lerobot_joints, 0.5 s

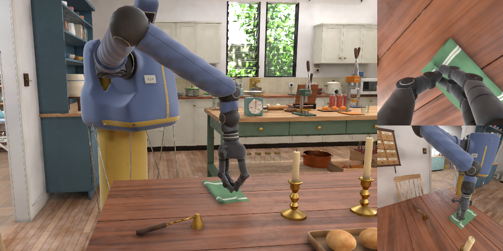R joints 102 33 -125 110 -59 -4 -19, 721 -169 50, 10 0 -99, -99 -3 -10, 0, tips 0 -7 176, 15 5 178, -15 6 178. Torso joints 680. Camera 1307 -1169 464, -62 77 -16, 78 63 0
{"j1.pos": 102.4, "j2.pos": 33.4, "j3.pos": -124.8, "j4.pos": 109.6, "j5.pos": -58.5, "j6.pos": -4.5, "j7.pos": -18.5, "grip.pos": 0, "thumb_x.pos": 0.0, "thumb_y.pos": -6.7, "thumb_z.pos": 175.9, "index_x.pos": 15.2, "index_y.pos": 5.4, "index_z.pos": 177.7, "middle_x.pos": -15.2, "middle_y.pos": 5.6, "middle_z.pos": 177.5, "t1.pos": 680.2}

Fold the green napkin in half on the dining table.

{"j1.pos": 102.4, "j2.pos": 32.1, "j3.pos": -124.3, "j4.pos": 107.4, "j5.pos": -59.7, "j6.pos": -0.9, "j7.pos": -19.0, "grip.pos": 17, "thumb_x.pos": 0.0, "thumb_y.pos": -27.3, "thumb_z.pos": 176.1, "index_x.pos": 15.2, "index_y.pos": 24.8, "index_z.pos": 177.8, "middle_x.pos": -15.2, "middle_y.pos": 24.8, "middle_z.pos": 177.7, "t1.pos": 680.2}
